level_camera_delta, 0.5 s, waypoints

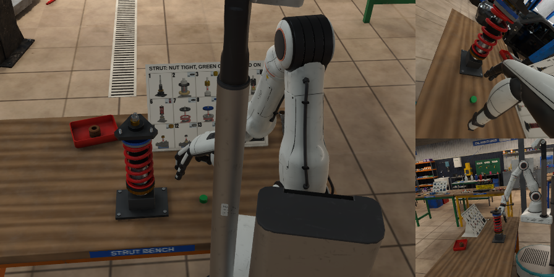R 13 1073 1128, -3 100 -2, -93 -2 38, 136, tips 22 -15 175, 33 147 178, 9 147 178, -14 57 94, -30 55 84. Base. Camera 1861, 1 63 78, 100 -2 0

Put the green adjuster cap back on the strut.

R500511499500500500484t499515501i500488500m500492500r500500500l500500500 B500500500
